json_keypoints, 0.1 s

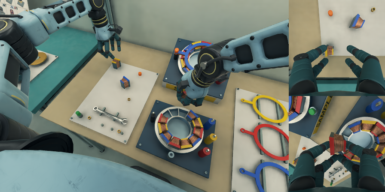R 424 -4 1042, 19 14 -97, -80 -55 -24, 26, tips 19 -19 130, 19 23 131, -19 6 130, -19 -3 130. L 561 373 1019, 0 -17 -99, -100 1 0, 44, tips 18 30 131, 19 -30 131, -19 -29 131, -19 29 131. Base. Camera 120 29 1446, 51 21 -83, 38 -93 0
{"right": {"points": [400.5, -21.2, 1158.4, 441.9, 8.6, 1047.4, 405.1, -16.7, 1036.4], "thumb": [18.5, -19.0, 130.2], "index": [18.6, 23.2, 131.1], "middle": [-18.6, 6.1, 130.1], "ring": [-18.6, -3.3, 130.4]}, "left": {"points": [561.0, 393.1, 1136.8, 528.6, 373.2, 1018.6, 592.5, 372.7, 1018.4], "thumb": [18.3, 29.9, 130.7], "index": [18.6, -30.2, 131.0], "middle": [-18.6, -29.5, 131.4], "ring": [-18.6, 29.4, 131.1]}, "base": [0.0, 0.0, 0.000]}

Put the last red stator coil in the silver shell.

{"right": {"points": [404.9, -14.7, 1153.5, 436.9, 1.1, 1037.8, 408.8, -11.7, 1032.6], "thumb": [18.5, 4.1, 120.2], "index": [18.6, -17.8, 107.1], "middle": [-18.6, -27.0, 104.8], "ring": [-18.6, 30.6, 103.1]}, "left": {"points": [569.1, 397.3, 1128.6, 537.3, 384.2, 1009.3, 600.8, 383.7, 1009.4], "thumb": [18.3, 29.7, 130.7], "index": [18.6, -30.5, 130.9], "middle": [-18.6, -29.5, 131.3], "ring": [-18.6, 29.1, 131.1]}, "base": [-0.1, 0.0, 0.000]}
